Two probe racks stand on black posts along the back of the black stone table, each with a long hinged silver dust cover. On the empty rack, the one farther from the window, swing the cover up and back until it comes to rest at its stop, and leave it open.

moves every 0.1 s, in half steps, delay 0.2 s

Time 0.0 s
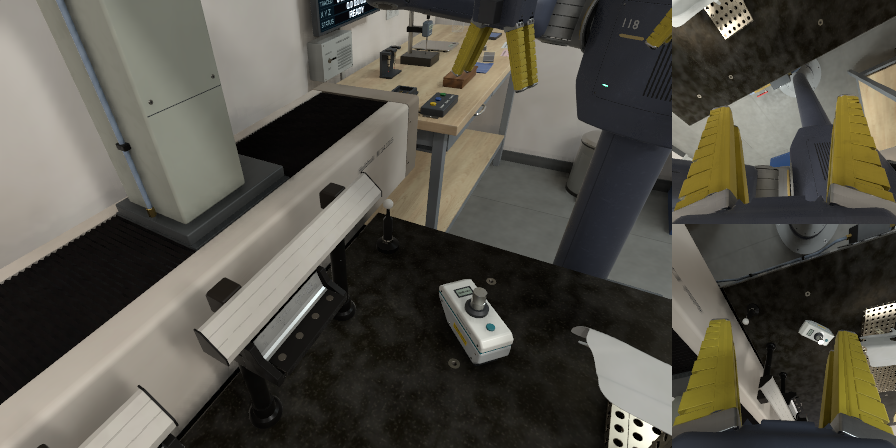C538 R569567440500600500559500419110e527531512 L628547394500600500441500581110e660519320

hold
R496504490497506503500
R487510476496514507500
R477518455493524513500
R467526437489534520500
R461532423483540523500
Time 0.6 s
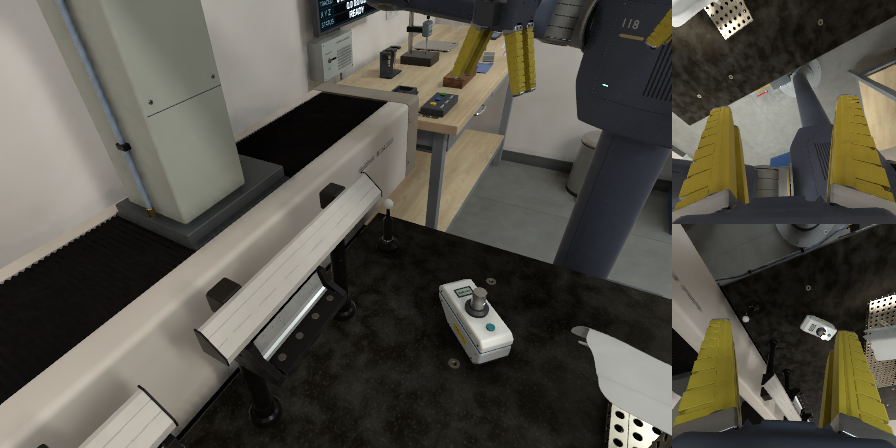C538 R567568436497600498553500415110e527531510 L628547394500600500441500581110e660519320

R458538417480544523500e502522443
R458542417478546523500e502530443
R458542417475546523500e505532443
R457542416472544523500e507532445
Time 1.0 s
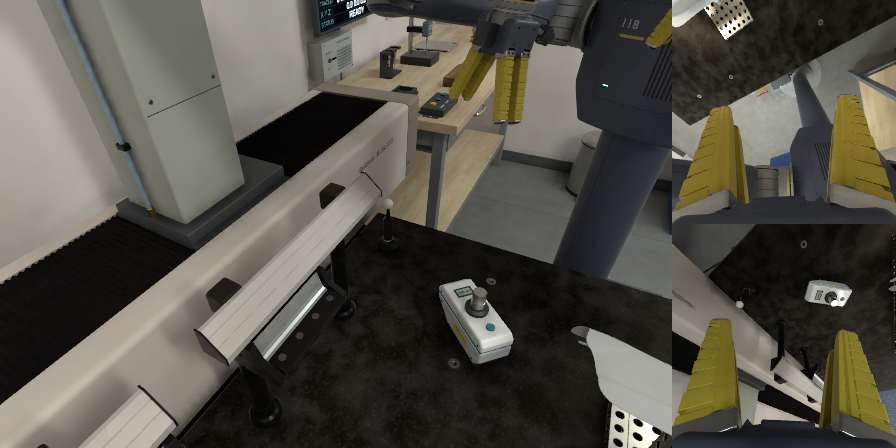C538 R558577418478597490522495403110e528535497 L628547394500600500441500581110e660519321

R454544413469544523500e508524446
R453546414468542522500e512508450
R454548418466540520500e514498455
R454550418462540519500e517496452
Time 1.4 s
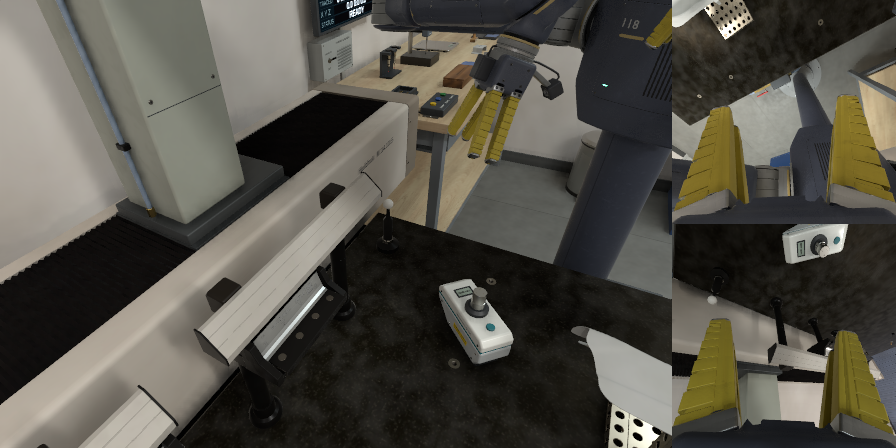C538 R548586401459589482493477403110e530540486 L628547394500600500441500581110e660519321

R455552414461538517500e521498445
R458550414459536516500e523500439
R460550416459534516500e526504436
R460552418458532515500e531508435
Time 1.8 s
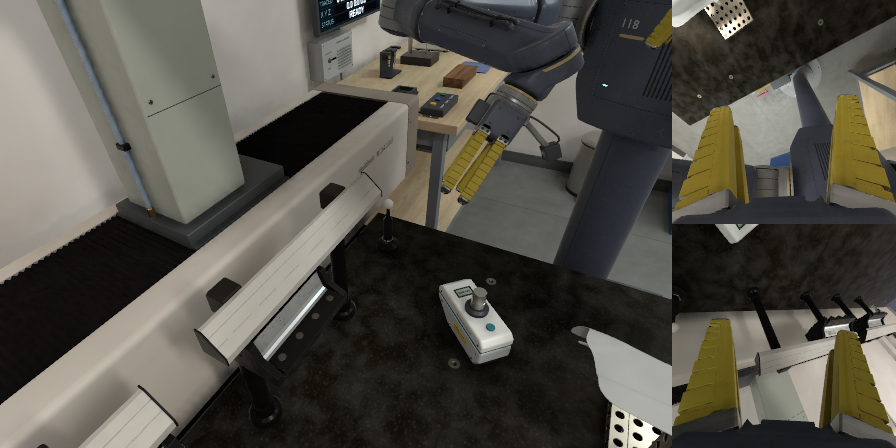C538 R540595385444579475474454415110e533539478 L628547394500600500441500581110e660519321

R460556418455530515500e533514432
R458556420453528513500e542508426
R454558421452526512500e553498417
R455554425455524512500e560498416
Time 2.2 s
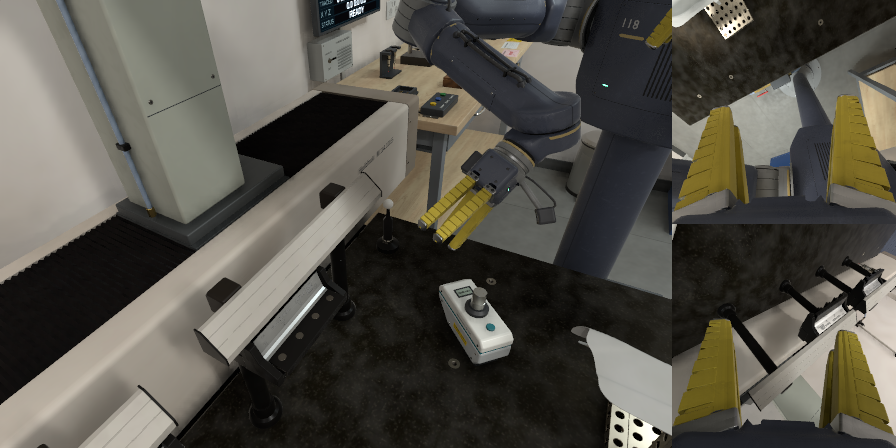C538 R530608366428562468461426445110e541541459 L628547394500600500441500581110e660519321

R463552432458520509500e561508417
R474544444465514507500e555516433
R480532458473510504500e543520450
R488520475483506503500e527514470
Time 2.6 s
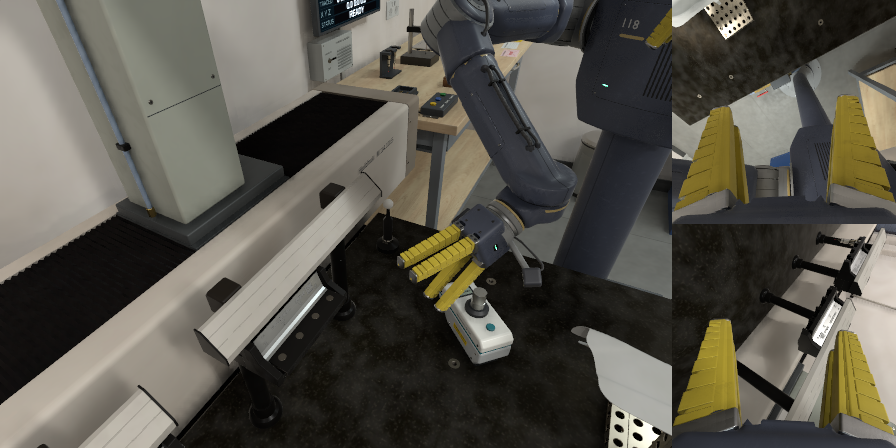C538 R522619352419546464461412475110e553543443 L628547394500600500441500581110e660519321

R494508489
hold
hold
R500502500
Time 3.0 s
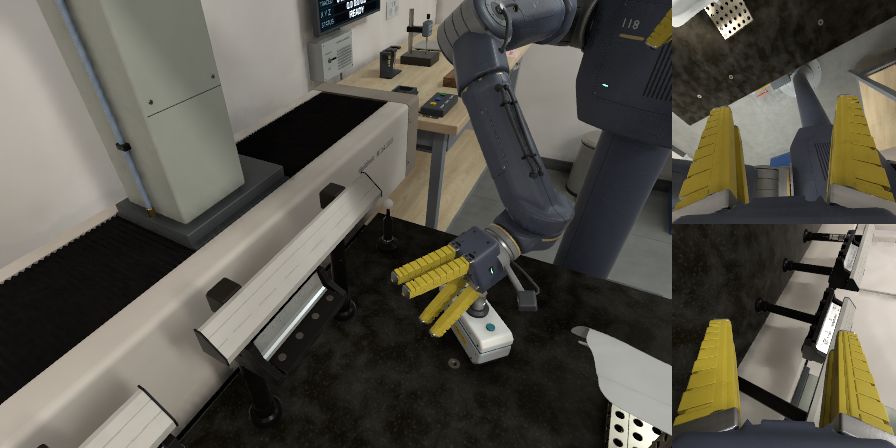C538 R520622349417542463462409482110e557545439 L628547394500600500441500581110e660519320

R494510497
R486520494
R473534490
R463544486
R459548485e504552493
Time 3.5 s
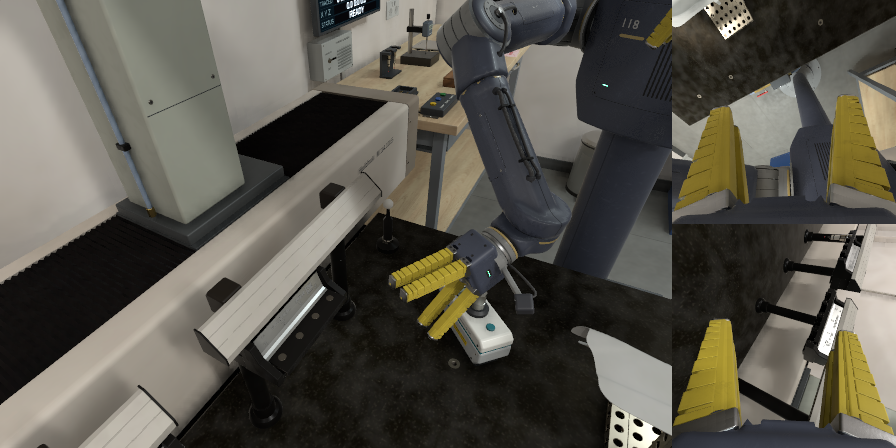C538 R518624348418543463461409482110e557549438 L628547394500600500441500581110e660519320

R459546485
R457538489
R455530495
R458516500
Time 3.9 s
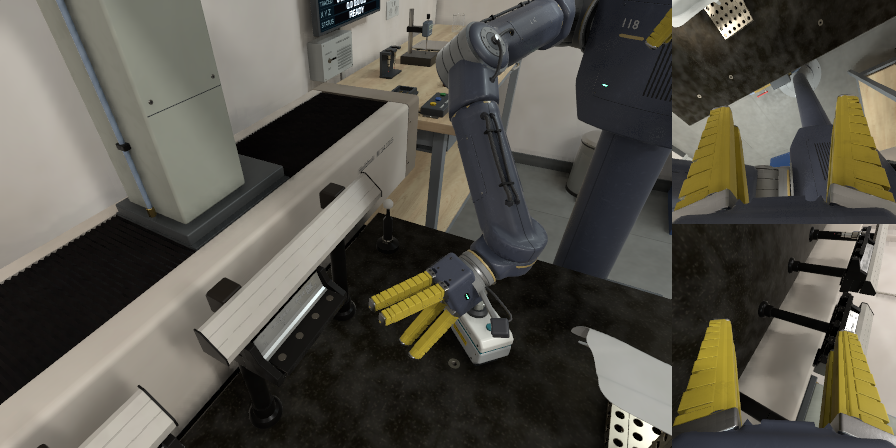C538 R510634345417543463461410482110e558560437 L628547394500600500441500581110e660519321

R466506503
R475498506
R477492506
R489484503
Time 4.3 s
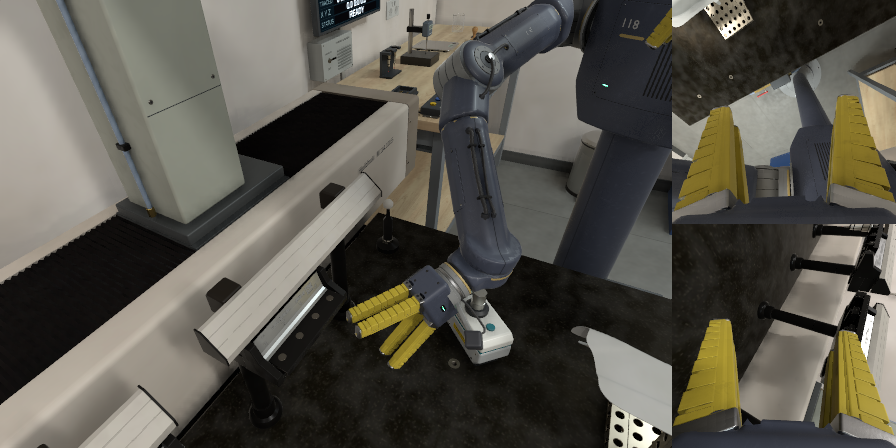C538 R502637345418543463461409482110e556564439 L628547394500600500441500581110e660519320

R497480500
R506474494
R508472491
R508466491
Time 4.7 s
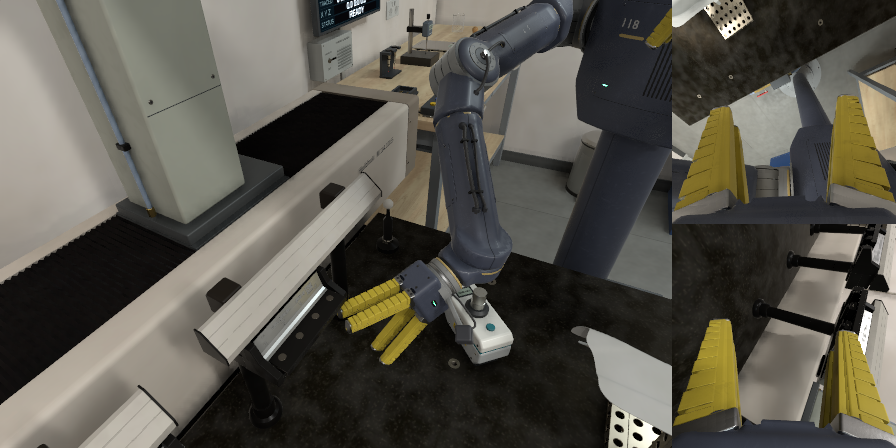C538 R500634345418542462461409482110e555561440 L628547394500600500441500581110e660519320

R510464493
R510462496
R506464500
R499468501
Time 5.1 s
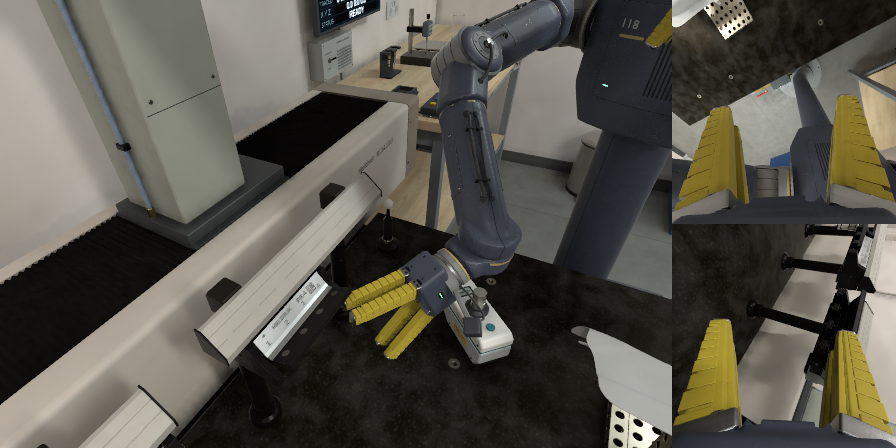C538 R502627344418542462461409482110e555556439 L628547394500600500441500581110e660519320

R494472503
R492474503
R492480503
R494486500
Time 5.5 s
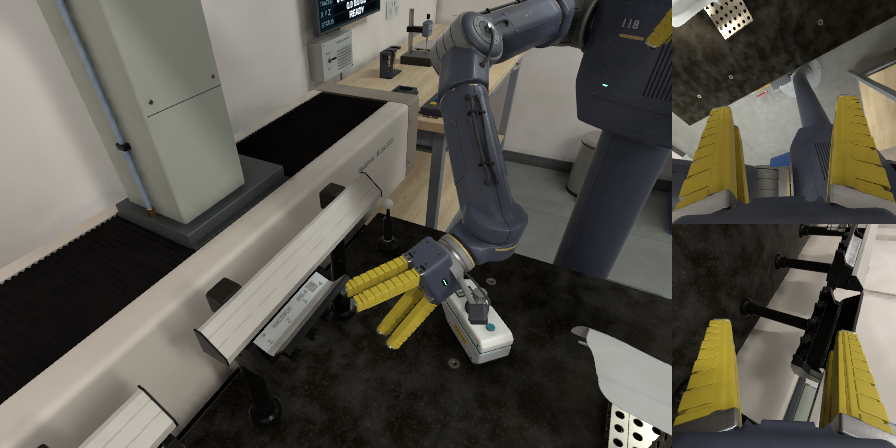C538 R502621344418542462462409482110e555552440 L628547394500600500441500581110e660519320

R497490500
R497490500
hold
hold
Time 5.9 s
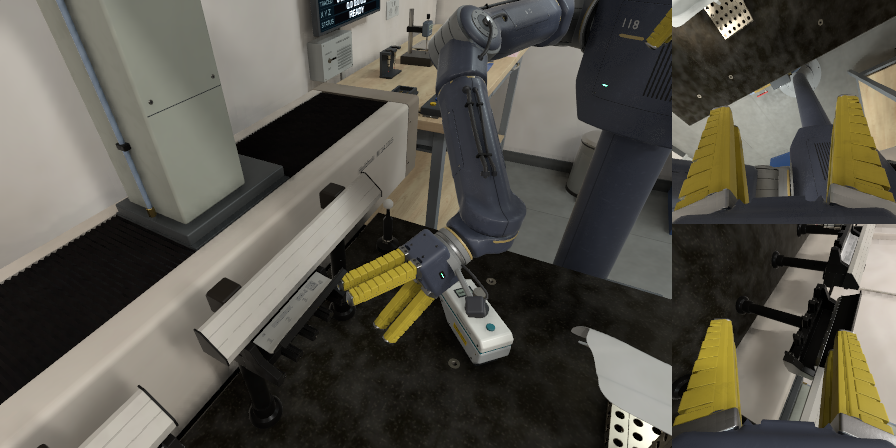C538 R501618344418543463461410482108e554550441 L628547394500600500441500581110e660519320

R501502499
R507510496
R515522493
R527530493
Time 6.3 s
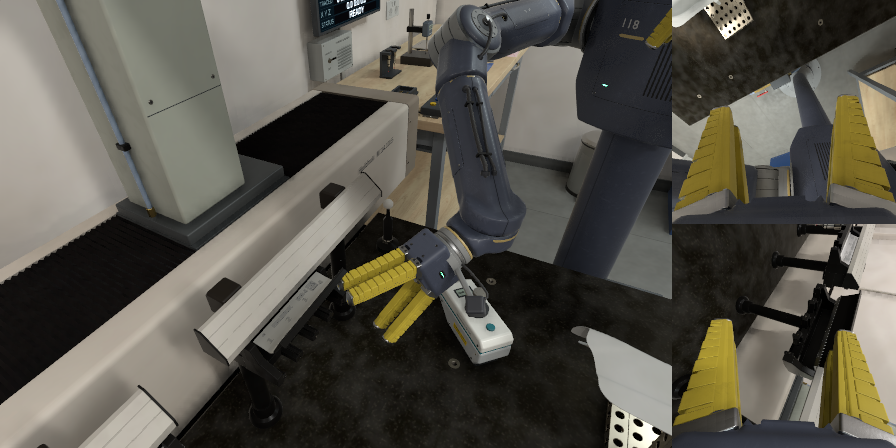C538 R501619344418543463461409483110e554550441 L628547394500600500441500581110e660519320

R547524501
R565512514
R582500528
R589492540
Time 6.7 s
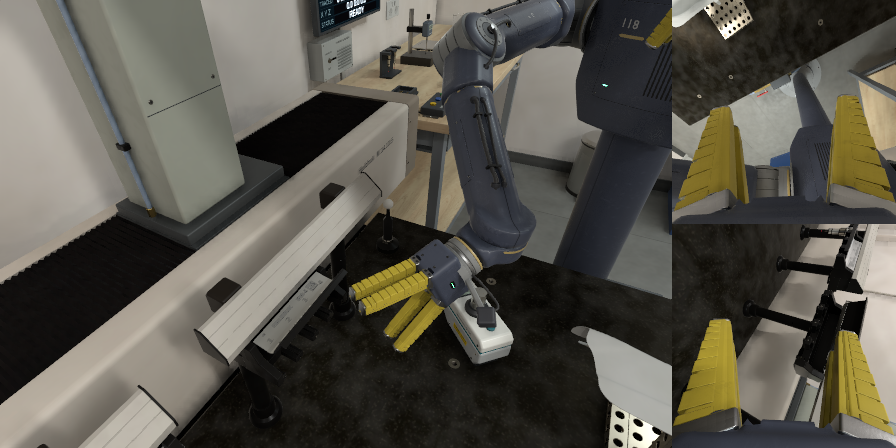C538 R509623344418542462461409482110e556551439 L628547394500600500441500581110e660519320

R587482546
R575474549e516434498
R556474541e516442498
R538480529
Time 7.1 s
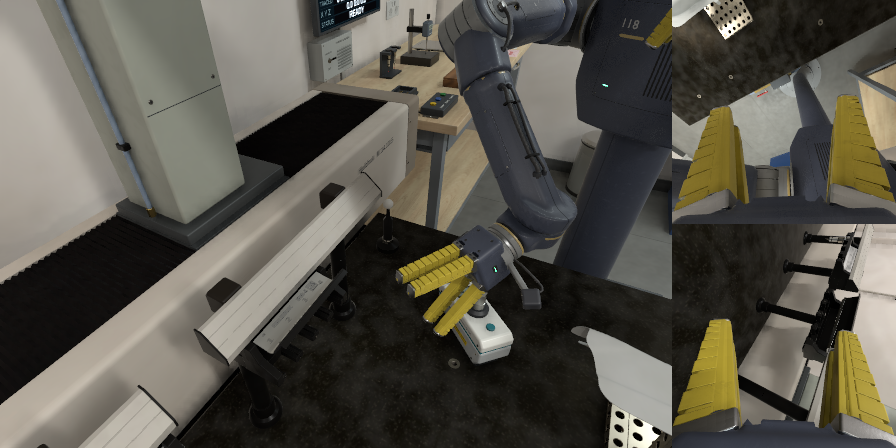C538 R524621351418542462462409482110e558542439 L628547394500600500441500581110e660519320

R519490515
R506496506
hold
hold
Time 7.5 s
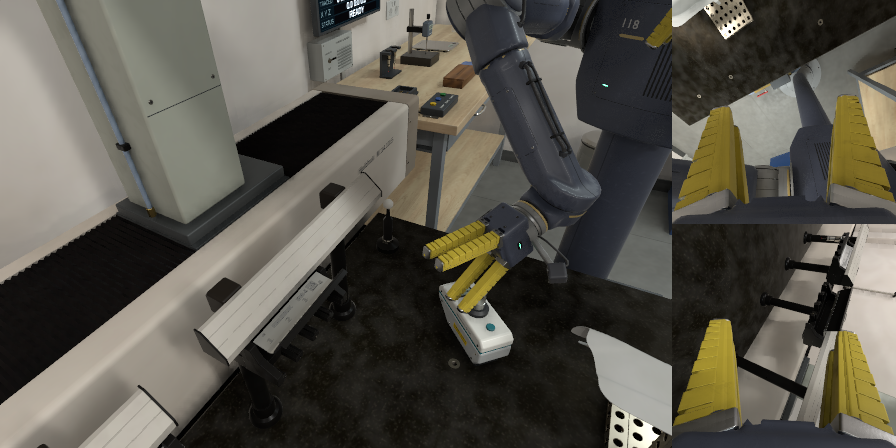C538 R533617357418542462462409482110e560533439 L628547394500600500441500581110e660519320

hold
hold
hold
hold
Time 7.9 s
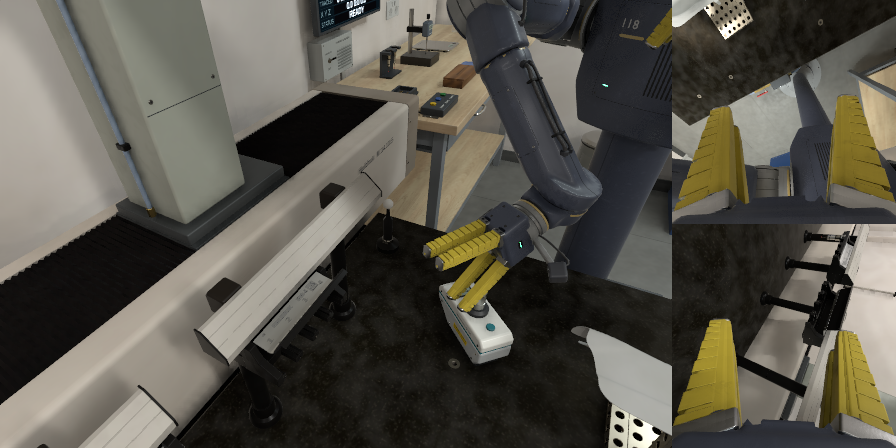C538 R533617357418542462462409482110e560533439 L628547394500600500441500581110e660519320

hold
hold
hold
hold
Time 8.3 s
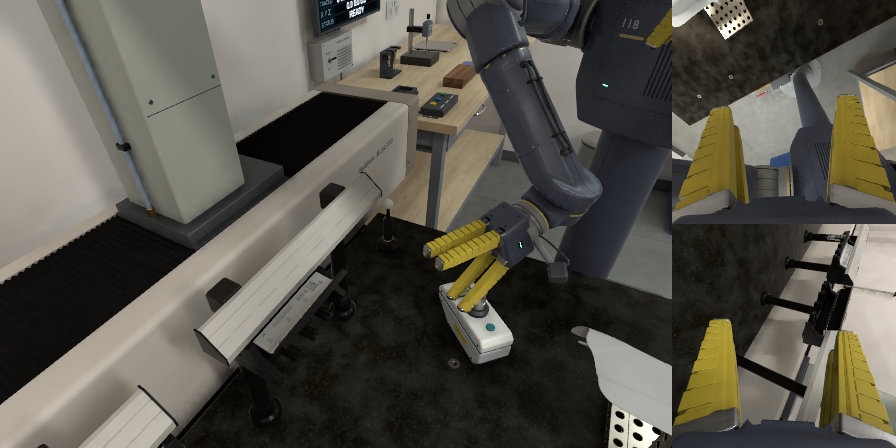C538 R533617357418542462462409482110e560533439 L628547394500600500441500581110e660519320

done
